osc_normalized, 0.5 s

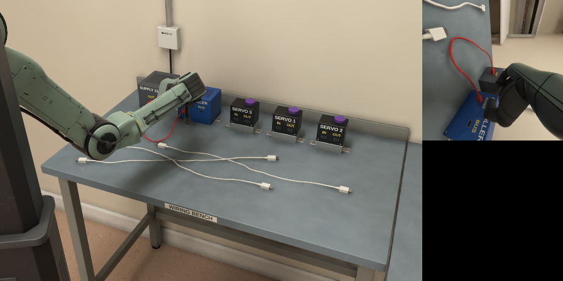R 652 -419 91, 68 -40 -62, 50 86 0, 11, tips 23 35 129, 24 78 130, 8 52 89, -13 48 79. Base. Camera -804 -337 861, 84 -11 -54, -13 -99 0

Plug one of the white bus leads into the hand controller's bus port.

[-0.063, 0.084, -0.023, 0.060, 0.087, -0.100, 0.68, 0.001, -0.029, 0.000, -0.006, 0.028, 0.000, 0.000, 0.000, 0.000, 0.000, 0.000, 0.000, 0.000, 0.000, 0.000]
